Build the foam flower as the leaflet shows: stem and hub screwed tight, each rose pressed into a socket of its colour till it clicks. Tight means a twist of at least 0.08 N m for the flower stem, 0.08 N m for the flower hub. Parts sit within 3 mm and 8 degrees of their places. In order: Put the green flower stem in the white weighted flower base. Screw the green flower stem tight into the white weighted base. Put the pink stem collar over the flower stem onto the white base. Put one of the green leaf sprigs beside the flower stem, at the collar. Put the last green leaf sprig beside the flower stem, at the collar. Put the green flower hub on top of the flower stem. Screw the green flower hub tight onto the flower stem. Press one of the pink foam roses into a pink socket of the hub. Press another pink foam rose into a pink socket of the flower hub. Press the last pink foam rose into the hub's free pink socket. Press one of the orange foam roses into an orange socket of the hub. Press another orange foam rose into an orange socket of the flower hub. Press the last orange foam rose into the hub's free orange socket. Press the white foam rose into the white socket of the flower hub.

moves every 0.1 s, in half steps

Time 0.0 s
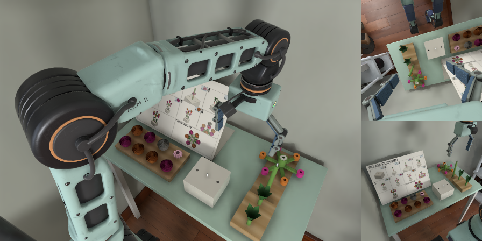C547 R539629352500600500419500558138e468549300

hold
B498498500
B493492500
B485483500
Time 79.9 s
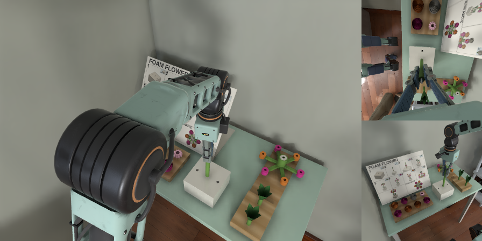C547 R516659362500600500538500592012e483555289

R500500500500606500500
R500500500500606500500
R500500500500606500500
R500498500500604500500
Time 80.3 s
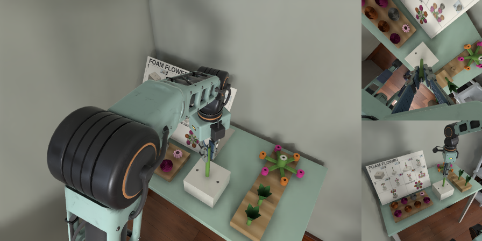C547 R516659362500600500593500538012e481554290

R500498500500598500500
R500498500500586500500
R500498500500562500514
R500498500500530500513
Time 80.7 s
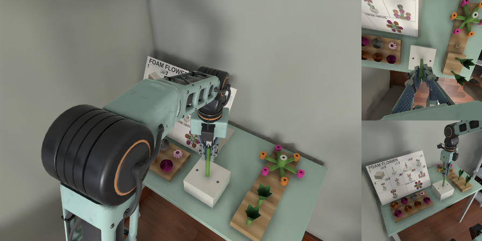C547 R516659362500600500597500476013e479554290

R500500500500508500500
hold
hold
R500500500
hold
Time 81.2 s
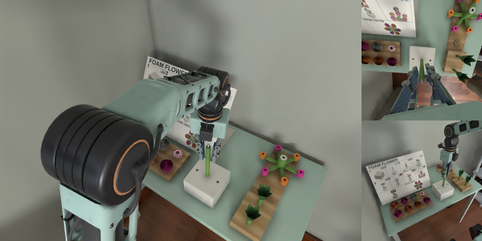C547 R516659362500600500596500472026e479554291

hold
hold
R500500500500468500500
R500502500500434500500
R500502500500412500500
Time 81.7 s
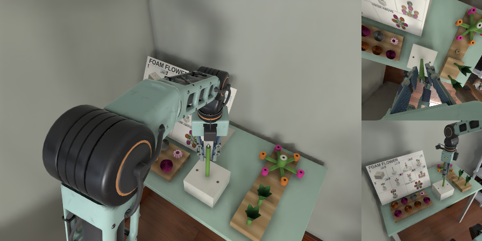C547 R516659362500600500600500504026e480554290

R500500500500398500500
R500500500500392500500
R500500500500390500500
R500500500500390500500e515500492
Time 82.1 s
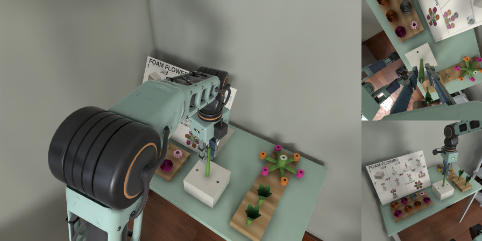C547 R516659362500600500565500576026e481555290

R500500500500390500500
R501500499500392500500
R500500500500392500500
R500500500500392500500
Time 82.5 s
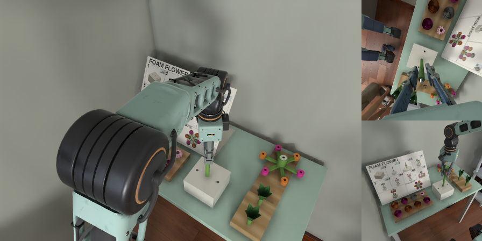C547 R517659362500600500490500599026e484555288

R500500500500390500500
R500500500500390500500
R500500500500390500500
R500500500500392500500
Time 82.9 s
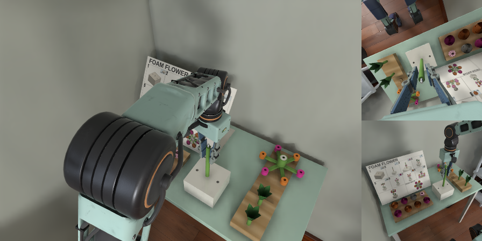C547 R517659362500600500420500560026e486555287

R500500500500392500500
R500500500500390500500
R500500500500390500500e519504493
R500500500500392500500
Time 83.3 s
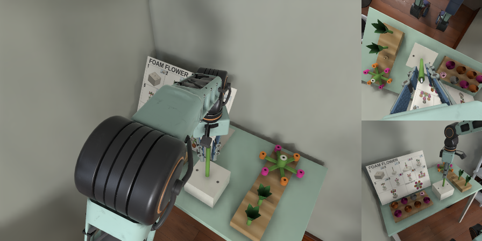C547 R517659362500600500402500482026e489555286

R500500500500392500500
R500500500500392500500
R500500500500390500500
R500500500500390500500
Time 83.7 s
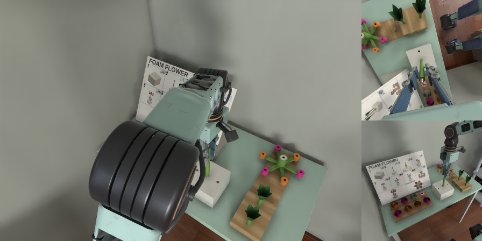C547 R517659363500600500446500416026e492556284

R499500501500392500500
R500500500500406500500
R500500500500424500500
R500500500500454500500
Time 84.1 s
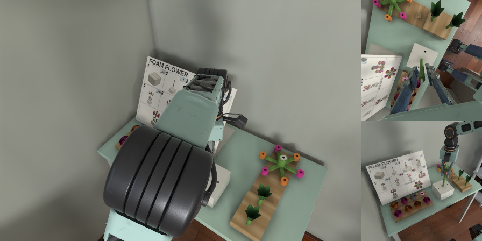C547 R516659363500600500504500400026e495557283

R500500500
hold
R500500500500500500474
hold
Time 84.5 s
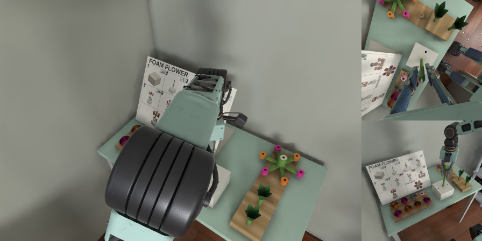C547 R516659363500600500511500401026e496557283

hold
hold
R500500500
hold
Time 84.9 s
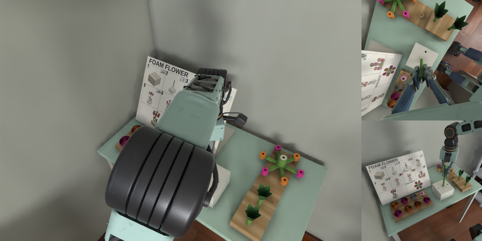C547 R516659363500600500511500401012e496557283

R500500500500506500500
R500500500500532500500
R500500500500562500500
R500500500500586500500
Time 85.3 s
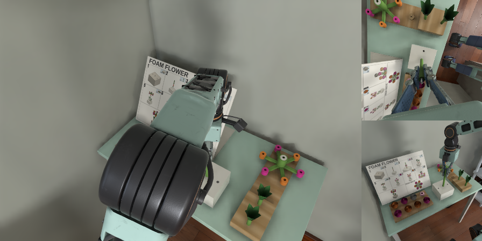C547 R517659363500600500479500402012e494557284

R500500500500602500500
R500500500500608500500e488496505
R500500500499608499500
R500500500499610499500
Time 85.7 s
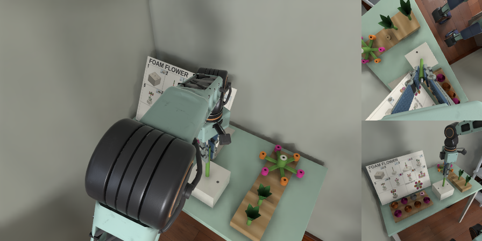C547 R517659362500600500415500448012e491556285

R500500500500610500500
R500500500500610500500
R500500500500608500500
R500500500500610500500
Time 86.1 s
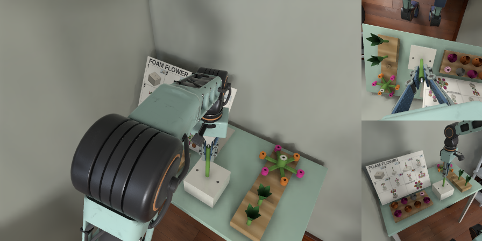C547 R517659362500600500402500517012e488555286

R500500500500608500500
R500500500500608500500
R500498500500608500500
R500500500500608500500
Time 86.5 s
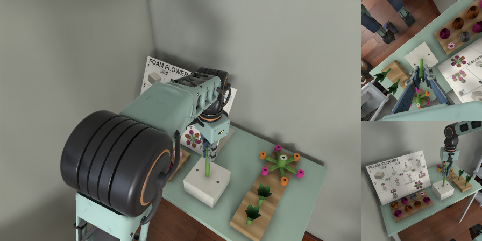C547 R517659362500600500445500584012e485555288

R500500500500608500500
R500500500500610500500
R499498501500610500500
R499498501500610500500
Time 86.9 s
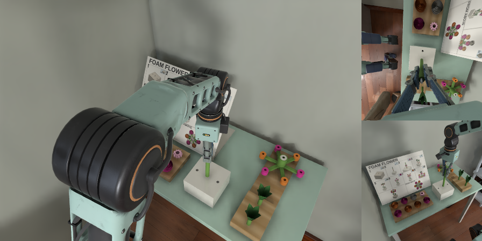C547 R516659362500600500534500594012e483554289

R500498500500610500500
R500498500500608500500e497500503
R500498500500608500500
R500498500500610500500
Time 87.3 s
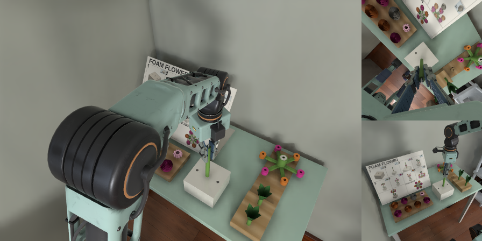C547 R516659362500600500592500540012e481554290

R500498500500606500500
R500498500500596500500
R500498500500578500514
R500498500500546500513
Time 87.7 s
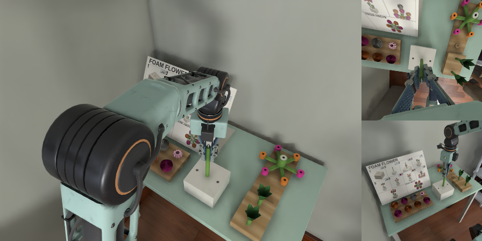C547 R516659362500600500597500476016e479554291

R500498500500518500500
hold
hold
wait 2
R500502500500468500500
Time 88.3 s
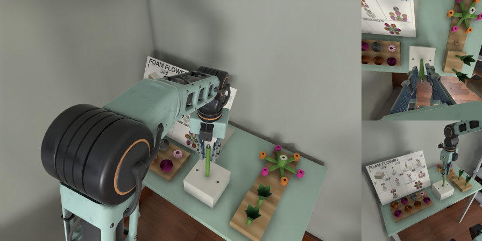C547 R516659362500600500596500473026e479554291

R500502500500434500500
R500502500500410500500
R500500500500398500500
R500500500500392500500
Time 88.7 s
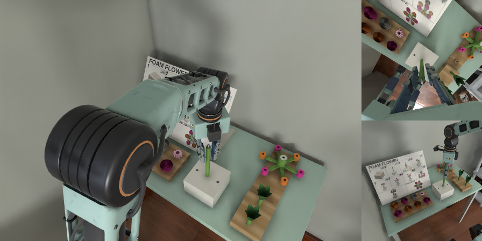C547 R516659362500600500594500534026e480554290

R500500500500392500500
R500500500500390500500
R500500500500392500500
R500500500500392500500
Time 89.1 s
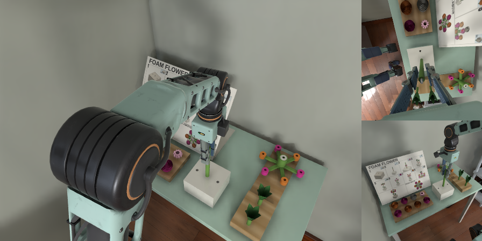C547 R516659362500600500549500587026e482554289

R500500500500390500500e517504493
R501500501500392500500
R503500500500392500500
R500500500500390500500
